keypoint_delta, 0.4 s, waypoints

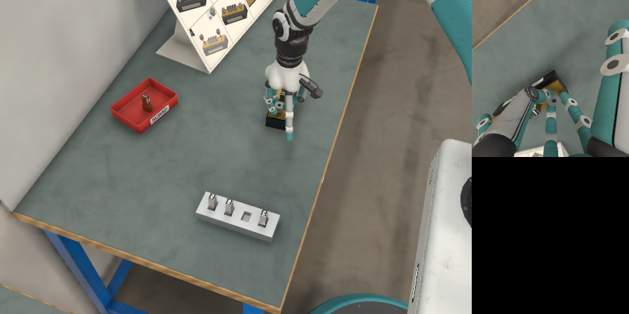R 119 865 823, 0 100 -1, -96 0 27, 21, tips 0 -5 144, 112 -36 130, 15 20 154, -14 22 154, -113 -37 129. Base. Camera 1783, 0 80 61, 100 0 0

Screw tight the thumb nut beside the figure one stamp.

R498499501511500495488500504t500483507i500500500m497502499r495497499l500500500 B500500500
